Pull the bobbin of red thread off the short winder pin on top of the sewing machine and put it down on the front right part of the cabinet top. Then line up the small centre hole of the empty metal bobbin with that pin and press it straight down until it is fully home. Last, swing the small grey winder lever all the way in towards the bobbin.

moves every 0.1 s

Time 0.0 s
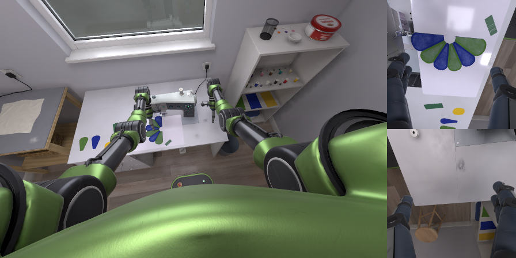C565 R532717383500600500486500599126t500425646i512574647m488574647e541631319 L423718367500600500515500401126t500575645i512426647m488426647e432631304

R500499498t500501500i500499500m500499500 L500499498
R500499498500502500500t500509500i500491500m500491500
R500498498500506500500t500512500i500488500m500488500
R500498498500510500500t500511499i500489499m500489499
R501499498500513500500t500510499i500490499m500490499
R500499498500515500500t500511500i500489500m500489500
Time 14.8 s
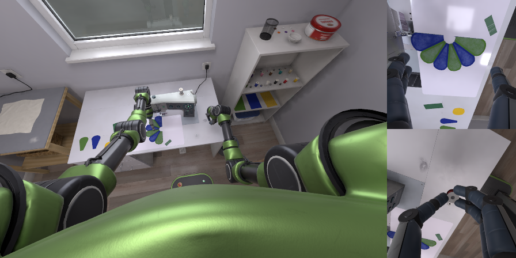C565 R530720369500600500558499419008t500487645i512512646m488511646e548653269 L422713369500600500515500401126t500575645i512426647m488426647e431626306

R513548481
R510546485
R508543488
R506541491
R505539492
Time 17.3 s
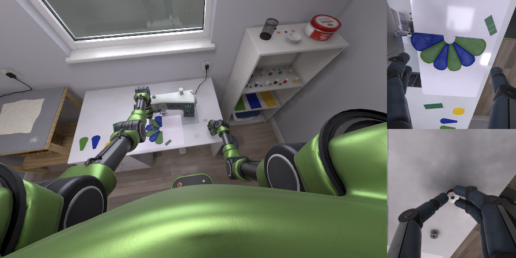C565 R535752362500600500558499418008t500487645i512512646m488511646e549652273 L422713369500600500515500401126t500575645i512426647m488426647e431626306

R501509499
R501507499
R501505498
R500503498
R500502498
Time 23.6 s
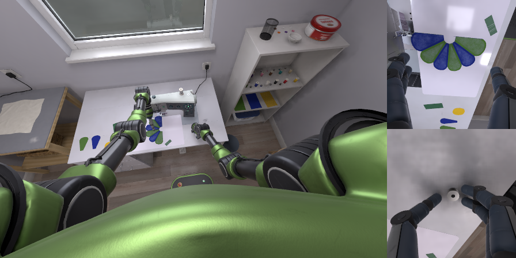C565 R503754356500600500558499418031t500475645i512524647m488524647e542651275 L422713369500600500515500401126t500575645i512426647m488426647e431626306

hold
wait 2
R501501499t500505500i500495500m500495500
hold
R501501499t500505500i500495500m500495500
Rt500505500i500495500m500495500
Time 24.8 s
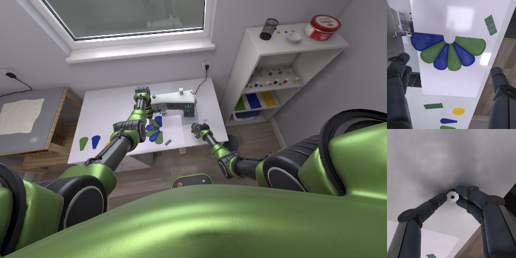C565 R503754357500600500557500418013t500484646i512515647m488514647e541651276 L422713369500600500515500401126t500575645i512426647m488426647e431626306

Rt500510496i500492497m500493497
R501501498t500517492i500488495m500489495
R501499498t500516492i500487495m500489495
R501496498i500486495m500489496
R501493499t500514494m500489495
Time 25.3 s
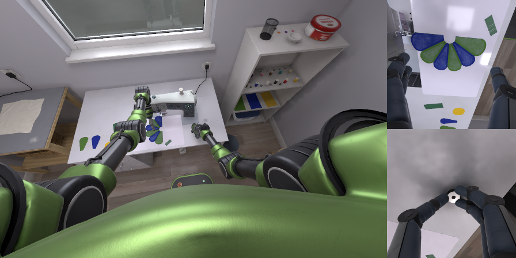C565 R503754356500600500558499418008t500487644i512514646m488512646e542651275 L422713369500600500515500401126t500575645i512426647m488426647e431626306

R501489499t500513495i500486494
R501486500m500488495
R500483500
R500480500
R500483499
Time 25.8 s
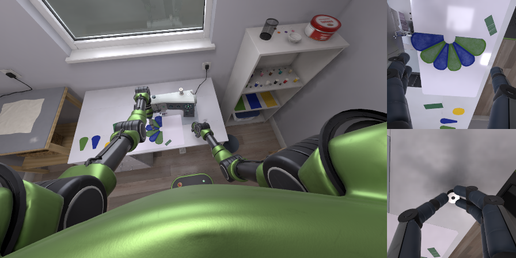C565 R503749356500600500558500418008t500487644i512512646m488513646e543652272 L422713369500600500515500401126t500575645i512426647m488426647e431626306

R500488499
Ri500489496
hold
hold
R500489499
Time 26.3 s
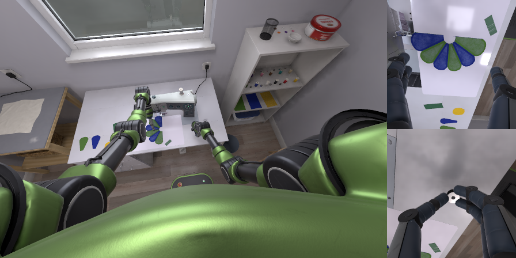C565 R503746356500600500558500418008t500487644i512512646m488513646e544652271 L422713369500600500515500401126t500575645i512426647m488426647e431626306

R500479500
R501468501
R501463503
R500458506
R499456507
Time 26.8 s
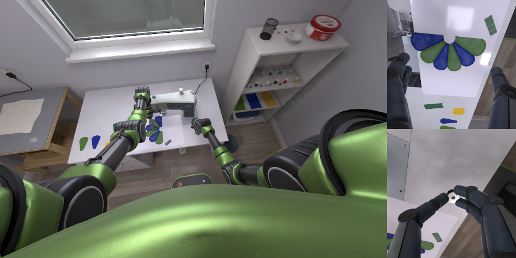C565 R503735358500600500558500418008t500487644i512512646m488513646e545653267 L422713369500600500515500401126t500575645i512426647m488426647e431626306

R498453509
R497452511
R496450514
R495450518
R493449524
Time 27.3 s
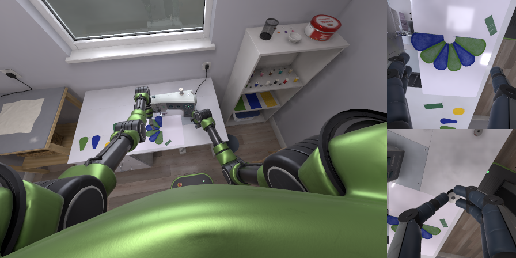C565 R502715363500600500558500418008t500487644i512512646m488513646e545653268 L422713369500600500515500401126t500575645i512426647m488426647e431626306

R492449529
R490450536
R489453540
R488458544
R487464545
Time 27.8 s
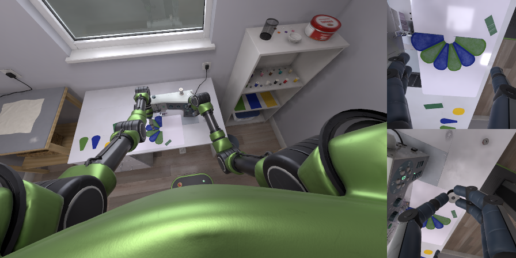C565 R497696377500600500558500418008t500487644i512512646m488513646e539649283 L422713369500600500515500401126t500575645i512426647m488426647e431626306

R487470548
R487473550
R487477551
R486482550
R486487548
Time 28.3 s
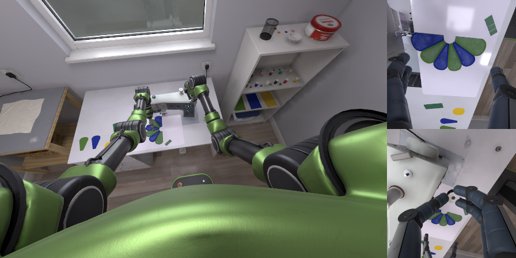C565 R493690396501600499557499418008t500487644i512512646m488513646e533644301 L423718367500600500515500401126t500575645i512426647m488426647e432631304

R488492546
R489498542
R491504537
R493511529
R496515522
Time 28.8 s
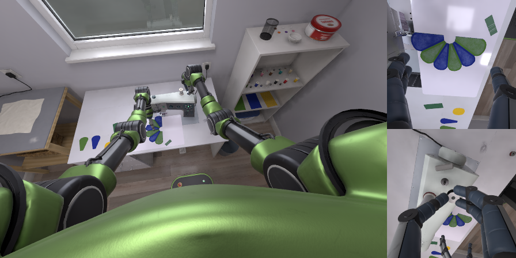C565 R488691413501600499558499418008t500487644i512512646m488513646e528630317 L423718367500600500515500401126t500575645i512426647m488426647e432631304

R498512512
hold
Rt500513495i500488495m500487494
hold
hold
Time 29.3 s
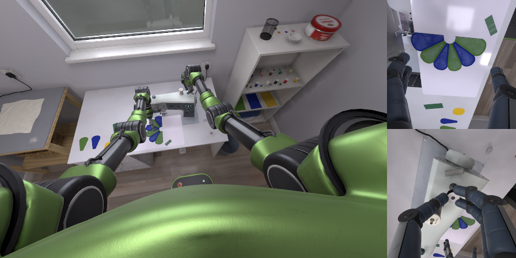C565 R488694417501600500557499418008t500487644i512511646m488512646e527626321 L423718367500600500515500401126t500575645i512426647m488426647e432631303

hold
hold
R501499498
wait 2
R503501498
R503503498
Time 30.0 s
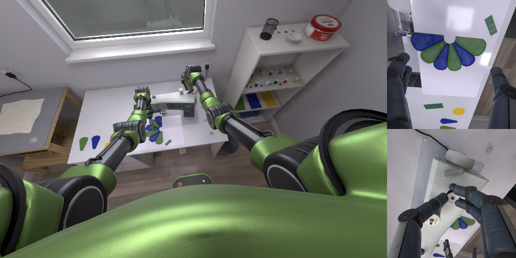C565 R488694417500600500557500418008t500486645i512511646m488512645e527626321 L423718367500600500515500401126t500575645i512426647m488426647e432631304

R504506498
R503506498
R503506498
R502504498
hold
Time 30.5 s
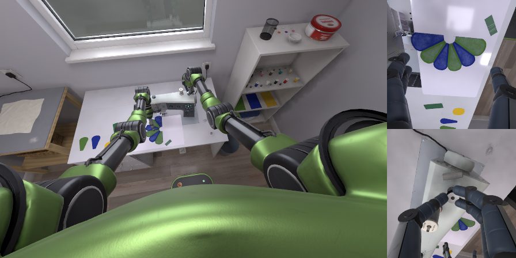C565 R489697416500600500557499418008t500486645i512511646m488512645e527626321 L423718367500600500515500401126t500575645i512426647m488426647e432631304

hold
hold
R500500498
R499501498
hold
hold
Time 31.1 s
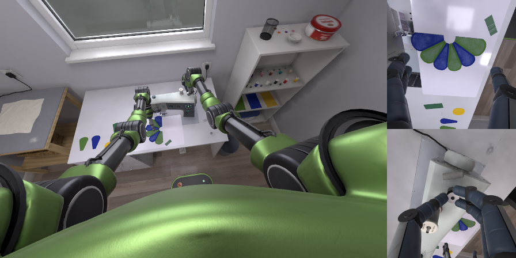C565 R488697416500600500557499418008t500486645i512511646m488512645e527626321 L423718367500600500515500401126t500575645i512426647m488426647e432631304

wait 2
R501498499
R502498500
R502499500
hold
R501500499
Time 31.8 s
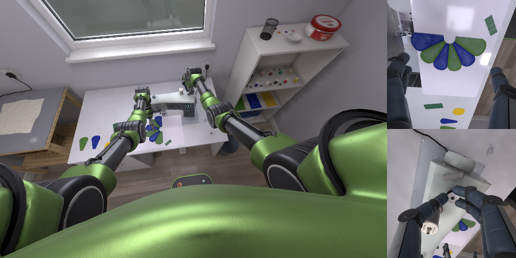C565 R489698417500600500557499418008t500486645i512511646m488512645e527625322 L423718367500600500515500401126t500575645i512426647m488426647e432631304

hold
R501501498
hold
R501502498
R501502498
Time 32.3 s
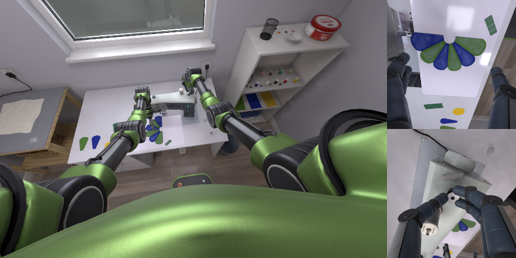C565 R489698417500600500557499418008t500486645i512511646m488512645e527625322 L423718367500600500515500401126t500575645i512426647m488426647e432631304

hold
hold
hold
R501499498
R501500498
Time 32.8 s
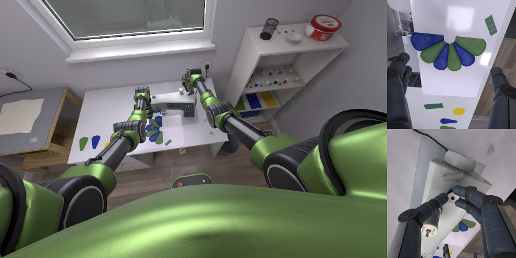C565 R489699417500600500557500418008t500486645i512511646m488512645e527625322 L423718367500600500515500401126t500575645i512426647m488426647e432631304

R501501499
R501502499
R500502499
R501503498
R501503498
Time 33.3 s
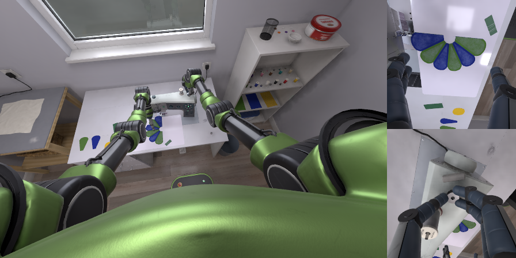C565 R488700417500600500557499418008t500486645i512511646m488512645e527624323 L423718367500600500515500401126t500575645i512426647m488426647e432631304

R501503498
R500502499t500514494i500490496m500488496
R500502499
hold
R501501498
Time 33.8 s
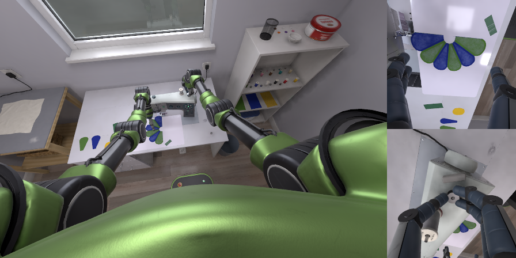C565 R487696419500600500558499418008t500487644i512511646m488512646e525618325 L422713369500600500515500401126t500575645i512426647m488426647e431626306

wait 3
R501502498
hold
R501503498
R502504498
hold
hold
